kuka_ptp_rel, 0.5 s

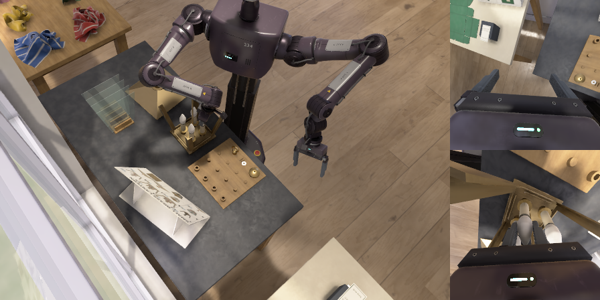R joints 77 17 -123 118 -74 -26 -74, 244 -113 141, -1 -19 -98, 100 -5 0, 31. L joints -3 120 -6 126 -54 -8 110, 450 425 397, 41 22 -88, -27 -90 -35, 110. Torso joints 945. Base. Camera 1204 238 1725, -47 -10 -88, -33 94 7

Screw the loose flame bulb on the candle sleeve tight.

R: PTP_REL {A1 -0.43, A2 4.77, A3 2.54, A4 -1.42, A5 2.36, A6 5.78, A7 26.39}
R: GRIP(46.2)
L: PTP_REL {A1 0.37, A2 0.00, A3 -0.24, A4 -0.03, A5 -0.03, A6 0.17, A7 -0.14}
SET_torso({t1 -1.0})
